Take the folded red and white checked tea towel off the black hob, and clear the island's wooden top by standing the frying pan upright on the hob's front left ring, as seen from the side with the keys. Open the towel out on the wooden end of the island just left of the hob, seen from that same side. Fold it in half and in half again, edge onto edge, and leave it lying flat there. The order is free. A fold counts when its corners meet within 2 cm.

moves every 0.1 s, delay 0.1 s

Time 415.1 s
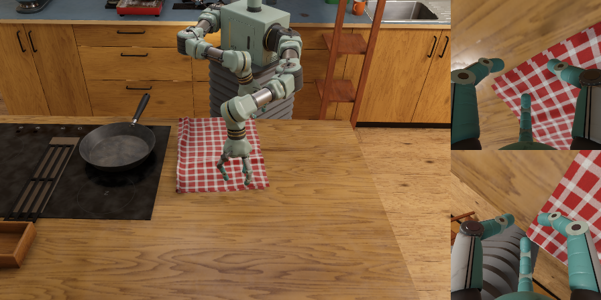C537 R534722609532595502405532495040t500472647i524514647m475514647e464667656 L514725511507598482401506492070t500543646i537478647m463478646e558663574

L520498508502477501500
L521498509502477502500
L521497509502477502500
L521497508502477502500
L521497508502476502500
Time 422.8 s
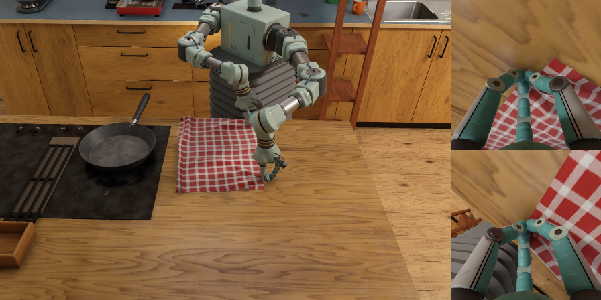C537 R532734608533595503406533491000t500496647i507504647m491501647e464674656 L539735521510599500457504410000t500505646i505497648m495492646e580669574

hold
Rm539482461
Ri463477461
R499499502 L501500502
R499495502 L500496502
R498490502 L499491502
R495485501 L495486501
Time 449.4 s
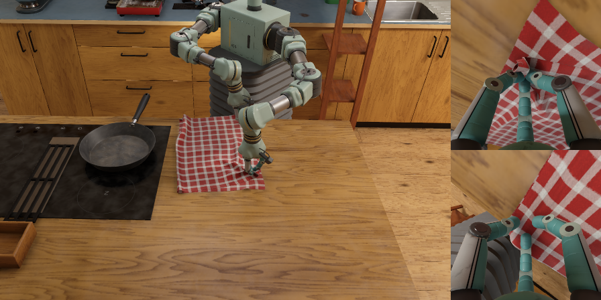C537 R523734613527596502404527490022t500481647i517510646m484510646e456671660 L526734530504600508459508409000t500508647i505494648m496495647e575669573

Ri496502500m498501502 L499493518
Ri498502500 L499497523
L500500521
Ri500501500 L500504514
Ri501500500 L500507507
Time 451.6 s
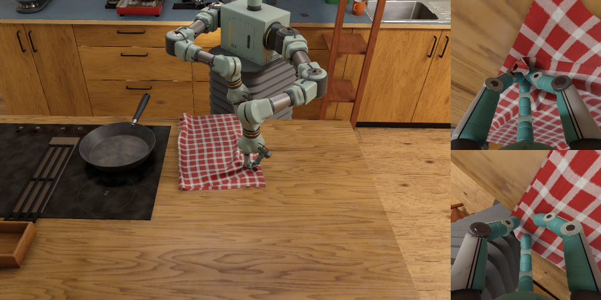C537 R522734620527596502404527490026t500481647i521509648m481511647e451671662 L525734537503600507459508409000t500508647i505494648m496495647e580669574

R500501503i494501499
Ri493501499m502498500
Ri492501498m502499499
hold
R500498501500500500500i492502498
R500491501
R500484502501500500500i496501499
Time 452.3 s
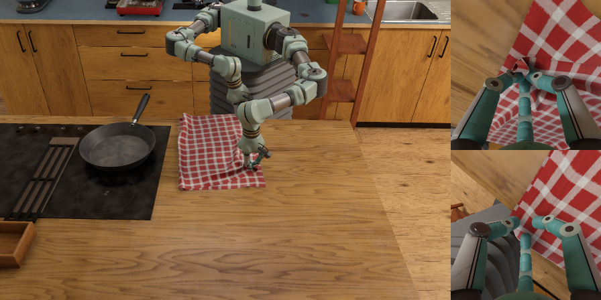C537 R522734621527596502404527490022t500481647i516510646m483510646e451671662 L525734537503600507459508409000t500508647i505494648m496495647e580669574

R500477503i501499500
R500476502i503498501
R500481501i504499501
hold
hold
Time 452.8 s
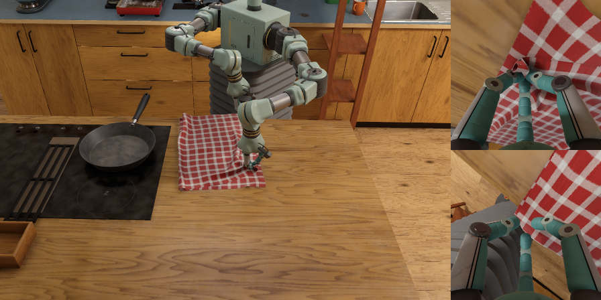C537 R522726621527596503404527491021t500481647i515509646m483510646e451665662 L525734537503600507459508409000t500508647i505494648m496495647e580669574

hold
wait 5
R502502493 L501499502
R505505485 L501495503
R508508479 L500493507
R509508479 L499492512
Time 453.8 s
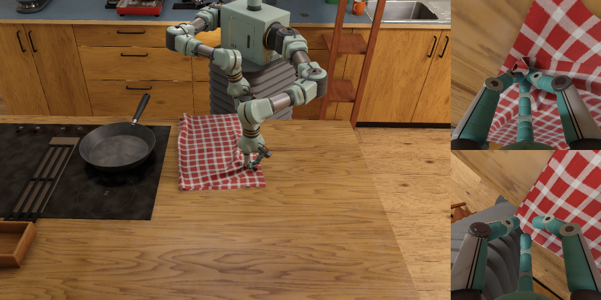C537 R523726619527596503404527491022t500481647i516510646m483510646e453665661 L525734537504600508459508409000t500508647i505494648m496495647e581669574

R507509483 L497494519
R505511488 L496496523
R503512495500500499500 L496500520
R501512499 L497503514
R500510501 L499506507
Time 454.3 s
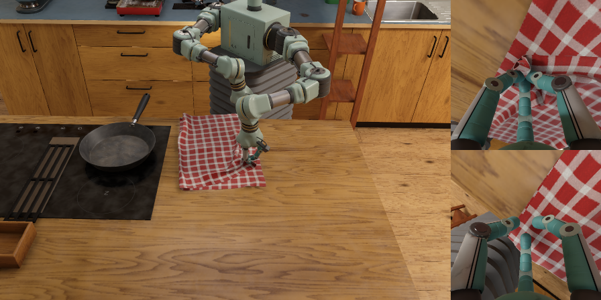C537 R526731611527596504404527491022t500481647i516510646m483510646e459668658 L524733544504600507459508409000t500508647i505494648m496495647e583668574

R500508501 L500507504
hold
L501503502
L500503502
Ri501501501m500500501
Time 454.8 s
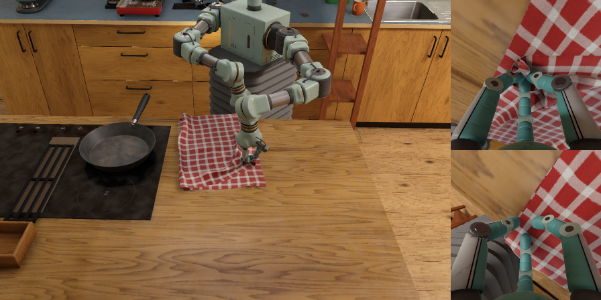C537 R526734611528596504404528491021t500481647i516509646m483509646e459671658 L524734545504600507459508409000t500508647i505494648m496495647e584669574

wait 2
R500501503m500501501
R500501507i501501502
R500500511
R500500514
R499500514i500503501m498502501
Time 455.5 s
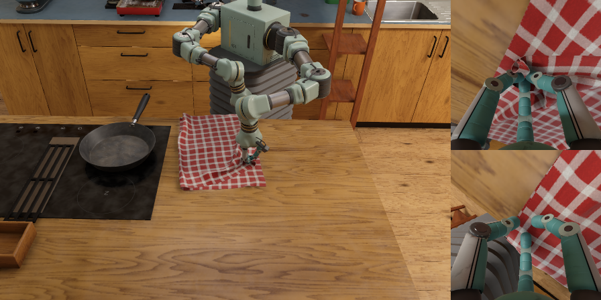C537 R526734612528596503404528491021t500481647i517508647m485509647e458670658 L524734545503600507459508409000t500508647i505494648m496495647e584669574

R499500515
R499500515
R499500515i498504500
R499500514m498500500
R499500514m497500500
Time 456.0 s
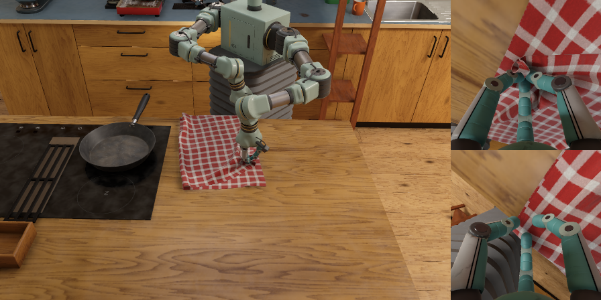C537 R525734618528596503404528490022t500481647i518509647m484510647e455670660 L524734545503600507459508409000t500508647i505494648m496495647e584669574

R499500513i497503499
Rm498500500
Ri496502499m501500500
hold
hold
Ri495501499m501499500
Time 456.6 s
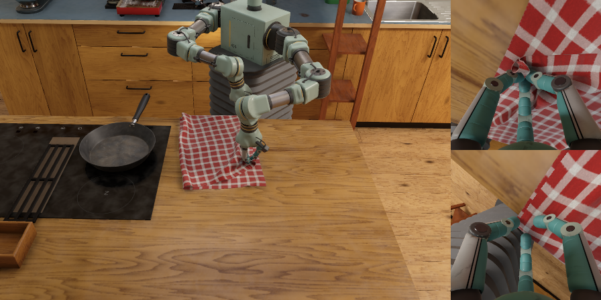C537 R525734621528596503405528491023t500481647i518510647m483510647e453670661 L524734545503600507459508409000t500508647i505494648m496495647e584669574

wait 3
Ri495500499
hold
R500499501500500500500
R500494503i495500499
R500487505499500500500
R497484512496501500500i500499500
R495487521492501499500i503499501
R493494531487502499500
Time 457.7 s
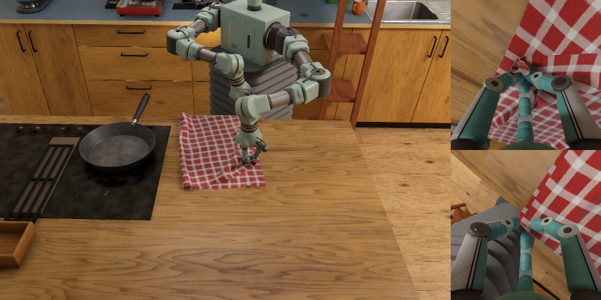C537 R525731622528596502404528490020t500481647i513510646m484509647e452668662 L524734545503600507459508409000t500508647i505494648m496495647e584669574

R492498538484502498500
R491500541483503498500i502500500
R491501541483502498500
R493500532487502498500
R497499519
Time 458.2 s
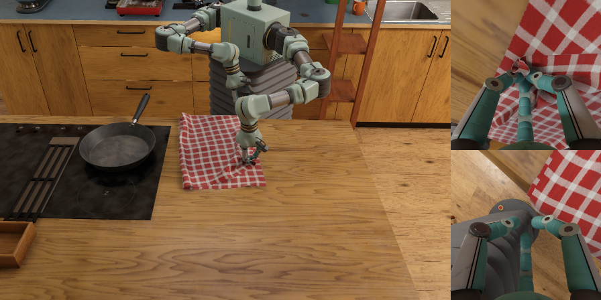C537 R521730636530593479405527487021t500481647i516509647m484509647e438669670 L524734545503600507459508409000t500508647i505494648m496495647e584669574

hold
hold
hold
hold
L501499502
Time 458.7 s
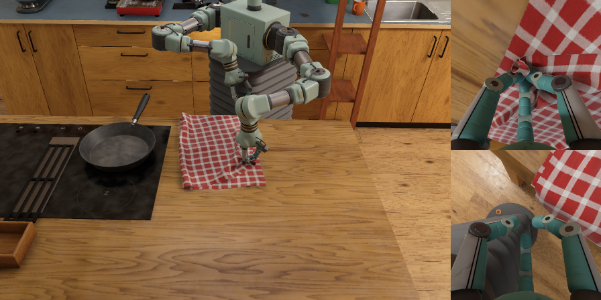C537 R521730641530591473405528487022t500481647i517509647m484509647e435669672 L524734545503600507459508409000t500508647i505494648m496495647e584669574

L501495501
L501493499
L501491497
L502492493
L503494490
L503497487
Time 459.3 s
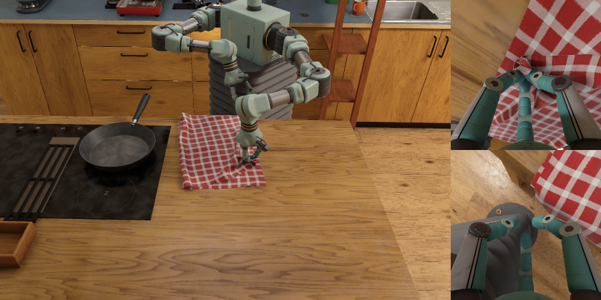C537 R520730640531592474405528487022t500481647i517509647m484509647e435669672 L524732544504600508459509409000t500508647i505494648m496495647e583668574

L502498486
hold
L501498496
hold
hold
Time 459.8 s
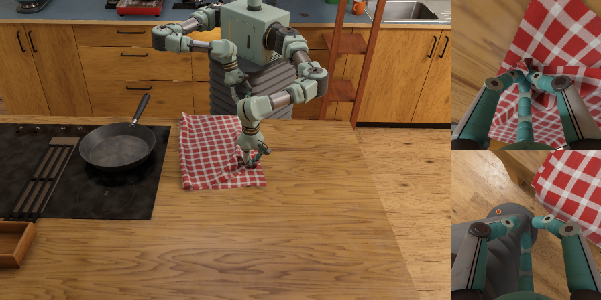C537 R520730640531592474405528487022t500481647i517509647m484509647e435669672 L525732539504600508459509409000t500508647i505494648m496495647e581668574

hold
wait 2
L499499501
hold
L499499501
hold
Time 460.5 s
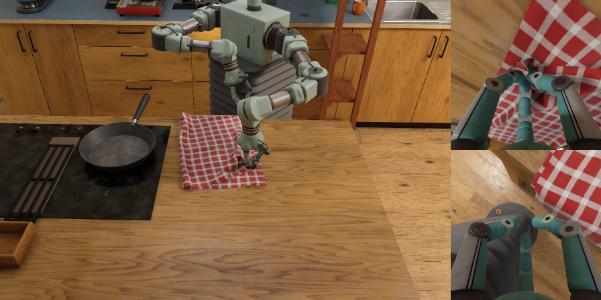C537 R521730640531592474405528487022t500481647i517509647m484509647e435669672 L525732538504600508459509409000t500508647i505494648m496495647e581668574

hold
L501498495
L502498489
L502498484
L502499485
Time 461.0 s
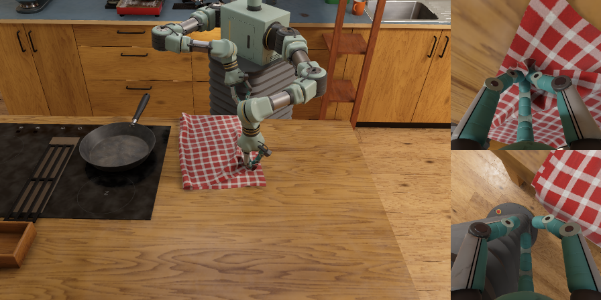C537 R521730640530592474405528487022t500481647i517509647m484509647e435669672 L525732536504600508459509409000t500508647i505494648m496495647e580668574

L501498490
hold
L500498500
hold
hold
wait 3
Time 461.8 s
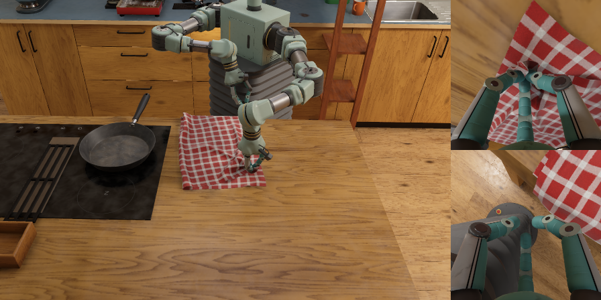C537 R521730640531592474405528487022t500481647i517509647m484509647e435669672 L525732532504600508459509409000t500508647i505494648m496495647e577668573

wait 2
R503493490504499500500 L501496499
R506487479508499500500 L501494496
R508481468511498500500 L501492493
R509481467511498500500 L501492493
R509486466510498500500 L500491493
R508491465509499501500 L500491494
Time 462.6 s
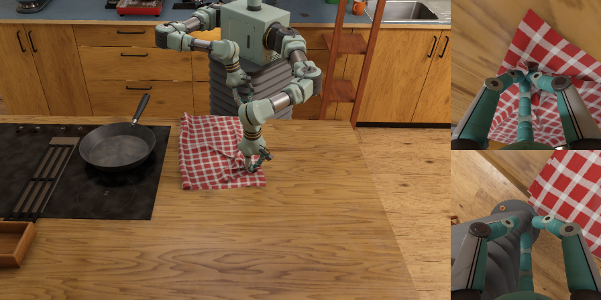C537 R523725632531594485405529488022t500481647i517509647m484509647e441665668 L526730529504600508459509409000t500508647i505494648m496495647e575667573

R508495464509499502500 L500491494
R507496463508499502500 L501492494
R508497463508499502500 L501492494
R507498465507499502500 L501492494
R505498476505499502500
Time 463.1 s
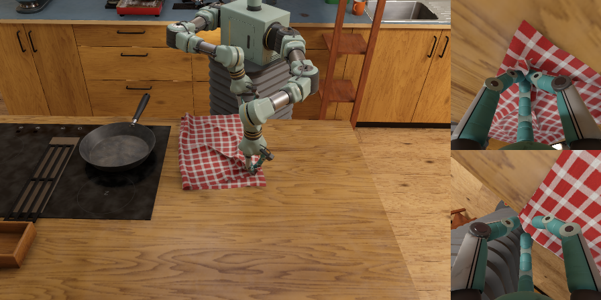C537 R526723616529596499405529490022t500481647i517509647m484509647e454662661 L526728526504600508459509409000t500508647i505494648m496495647e572665573

hold
hold
hold
hold
hold
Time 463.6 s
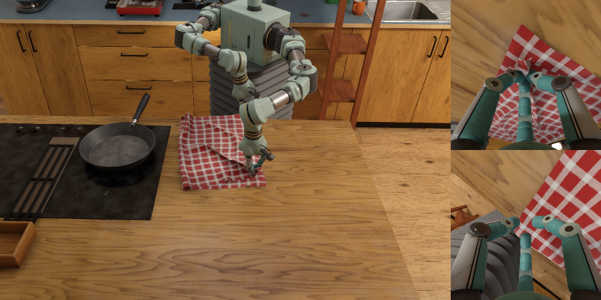C537 R527723609527596503404528490022t500481647i517509647m484509647e462661658 L526726525504600508459509409000t500508647i505494648m496495647e571664573

hold
hold
R500499503t500494500i505503500m495503500 L500499500
R500498504t500486500i512507500m488507500 L500499499
R500498505t500484500i513508500m486508500 L500499498
R500498505t500489500i510506500 L500499499
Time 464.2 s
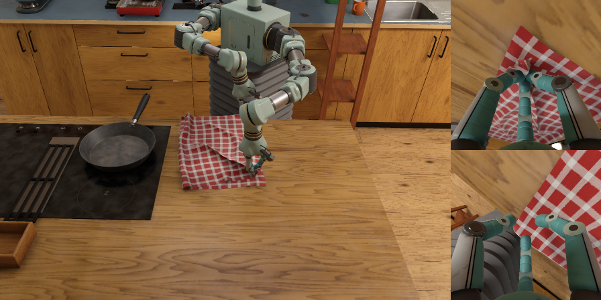C537 R527723610527596503404528490038t500472647i523513647m477513647e461661658 L526727524504600508459509409000t500508647i505494648m496495647e570665573

R500498505 L501499499
R500497505 L501499499
R500497505 L501499498
R500497506 L500499498
R500498506 L500500499
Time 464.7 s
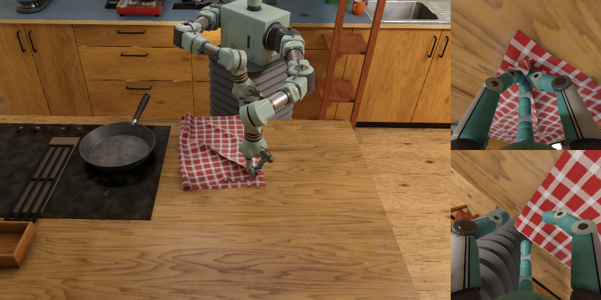C537 R527722611527596503404528490055t500464647i531518647m469518647e461661658 L526727522504600508459509409000t500508647i505494648m496495647e569665573

R500498505 L500500499
R500498504
hold
hold
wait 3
R500498502 L501497503
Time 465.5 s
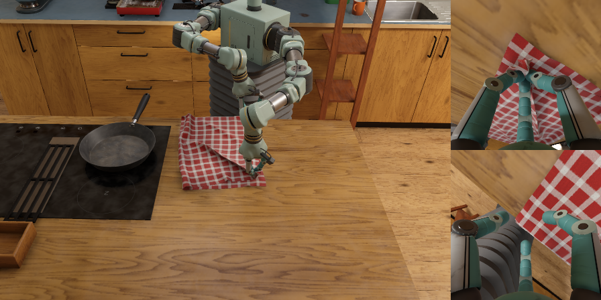C537 R527722612527596503404528490055t500464647i531518647m469518647e460660658 L526728521504600508459509409000t500508647i505494648m496495647e567665573

hold
hold
hold
hold
R503506499 L501502502
R505512496 L501505502
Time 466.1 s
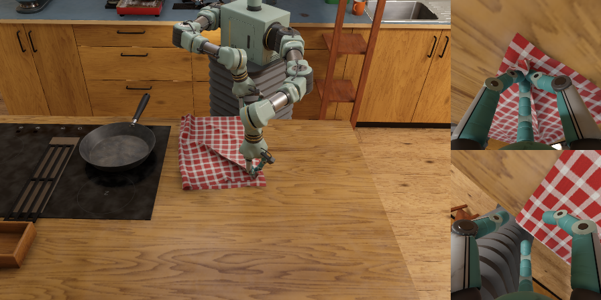C537 R527722612527596503404528490055t500464647i531518647m469518647e460660658 L526727521504600508459509409000t500508647i505494648m496495647e567665573

R507518494500500499500 L501508502
R507518493 L501508501
R506518494e509520496 L501508502
R506516495500500499500e511518495 L501508502
R504513498 L501507502
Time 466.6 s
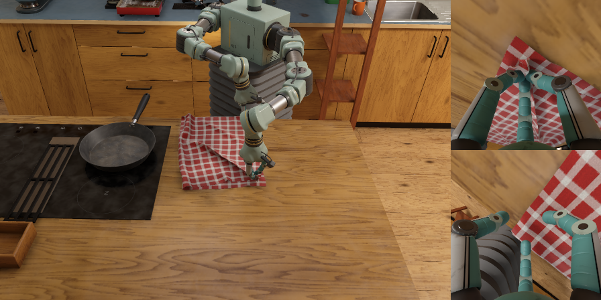C537 R530729609528596503405528490055t500464647i531518647m469518647e463665657 L526731521504600508459509409000t500508647i505494648m496495647e567667573

R502509499 L501505502
R501507501 L500504502
R500505501 L500504502
R500503502 L500503502
hold
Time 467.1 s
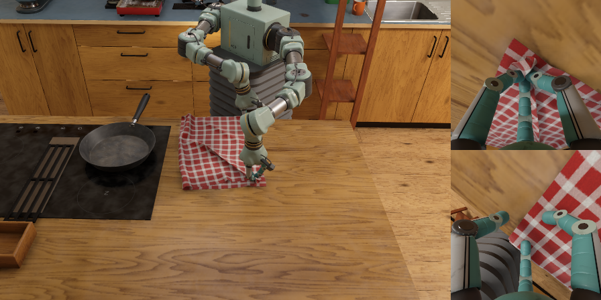C537 R531733608529596503405529491055t500464647i531517646m469517647e465669656 L526734521504600508459509409000t500508647i505494648m496495647e567669573

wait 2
Rm500501500 L501499502t500471479i466522464m535522464
Ri500501501 L501497502t500489490i484512483m516511484
Lt500512498i509497496m490497497
Ri500502501 L500497502t500520500i518492499m480491499
Rm500502501 L500496503t500521502i521490501m477489501
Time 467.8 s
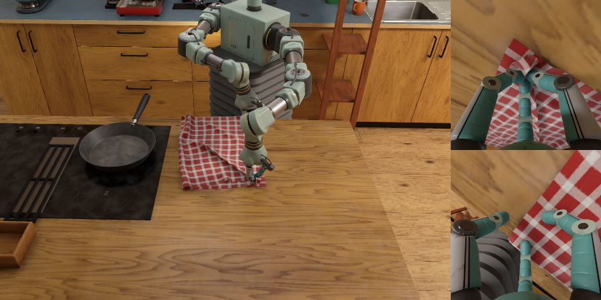C537 R531733608529596503405529491055t500464647i530517646m469517646e465669656 L526734521504600508459509409001t500510644i506495645m495496645e567669573

Lt500512502i514492503m485492503
L501496503t500503500i505497501m495497501
Ri501502501 L501496502
L501493502t500495499i494504498m506503498
L500491502t500489497i486508495m514507495
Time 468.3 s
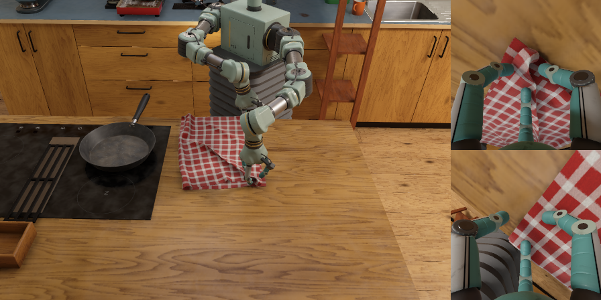C537 R531733608529596503405529491055t500464647i530517646m469517647e465669656 L526733521504600508459509409041t500529646i525486646m475486646e567668573

L500487502t500500501i501499501m499499501
L500484502i505497502
L500480502
Ri501503501m501502500 L500480502
L500482502m499500500
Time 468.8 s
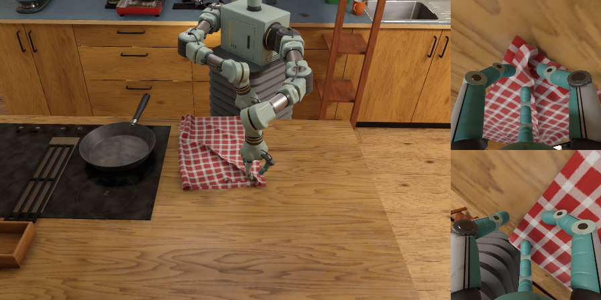C537 R531733608529596503405529491055t500464647i531517646m469517647e465669656 L526728521504600508459509409038t500527647i523487646m477486647e567666573

L500487502
Rm500502500 L500492503
hold
hold
L501498502
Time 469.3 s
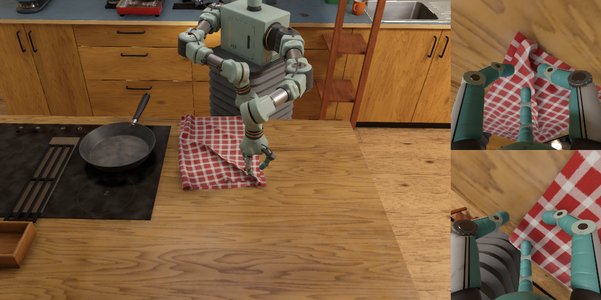C537 R531733608529596503405529491055t500464647i530518647m469518646e465669656 L526723521504600508459509409040t500528647i524486647m476486647e567663573

hold
L501498501500499500500t500503500i503498500m497498500
Ri502503501 L504499495498493501500
L507500487495486502500
L510501482493480502500
L510501480492478502500
L509501481492479502500
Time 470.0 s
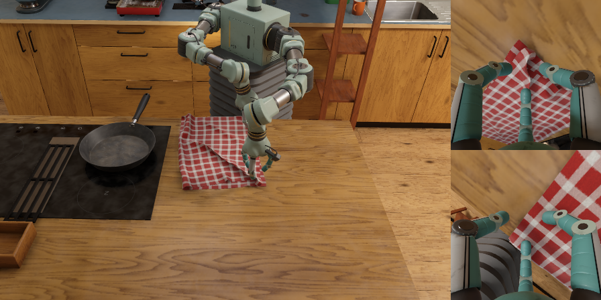C537 R531733608529596503405529491055t500464647i531518647m469518646e465669656 L528724517502600504472504404046t500531647i527484647m473484647e568664573

L508503483493481501500
L506506489495487501500
Rm500501501 L503510495497492501500
L501513499
L501515502
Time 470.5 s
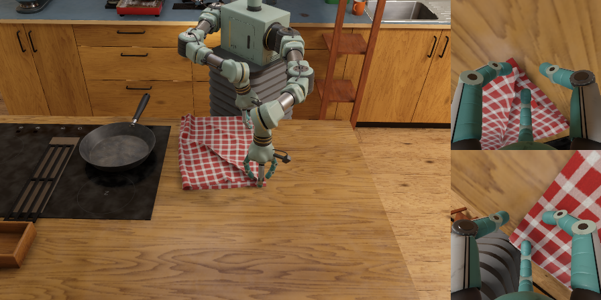C537 R531733608529596503405529491055t500464647i531518647m469518646e465669656 L531726509500600495496495400046t500531647i527484647m473484647e568666573

L501515502
L500514502
L500510502
hold
R500502502m499501500
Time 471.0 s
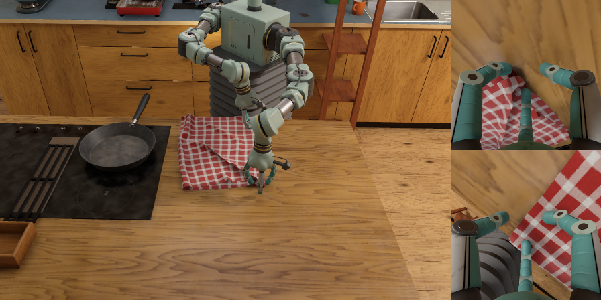C537 R531733608529596503405529491055t500464647i531518647m470518647e465669656 L531733509499600495497495400046t500531647i527484647m473484647e568670573

L501498503
hold
hold
L500497502t500495500i496502500m504502500
L500496503t500494500i496503500m505503500
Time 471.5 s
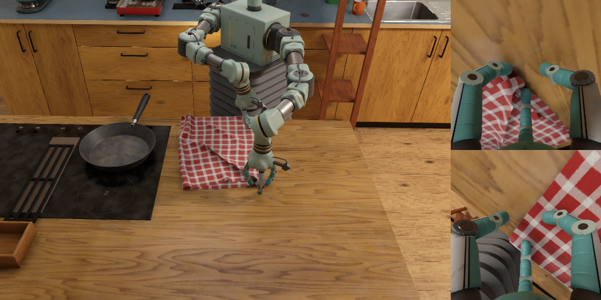C537 R531733608529596503405529490055t500464647i531518646m469518647e465669656 L531733509499600495497495400046t500531647i527484647m473484647e569670573

Ri503503501 L500494503t500494500i496503500
L501494504t500494500i496503500m505503500
L501495504t500494500i495502500m505503500
L501497505t500494500i495502500m505503500
Lt500494500i495502500m505503500
